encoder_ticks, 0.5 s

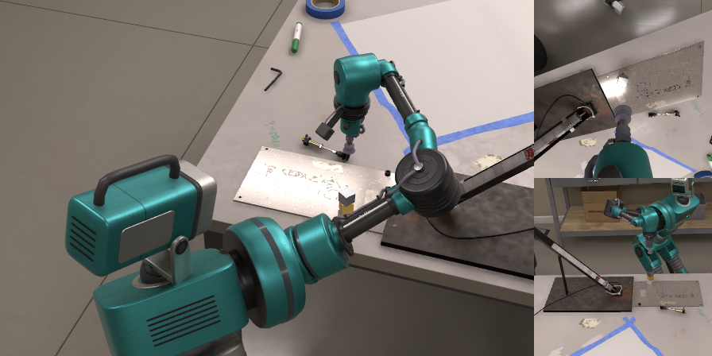R joints 63 123 -28 95 -62 96 -140, 282 -467 195, 0 0 -100, 77 64 0, 40. Torso joints 354. Camera -880 264 1333, 68 -32 -66, -44 -90 -2
2766,3445,1726,3134,1342,3142,454,40,354

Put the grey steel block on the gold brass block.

done
